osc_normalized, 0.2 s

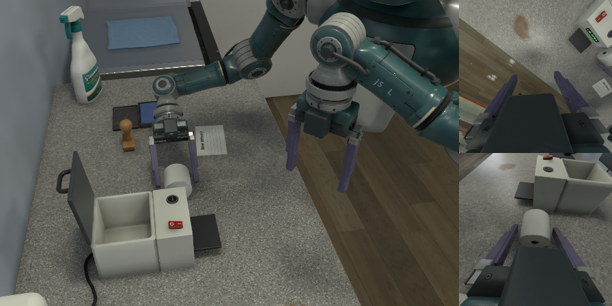R 258 -340 941, 60 61 -52, 71 -70 0, 75. L 295 -2 1156, 0 0 -100, 0 -100 0, 80. Camera 838 197 1647, -64 -44 -63, -56 83 0

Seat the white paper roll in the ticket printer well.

[0.006, 0.006, 0.065, -0.060, 0.064, 0.000, -0.99, 0.000, 0.000, 0.000, 0.000, 0.000, 0.000, -1.00]
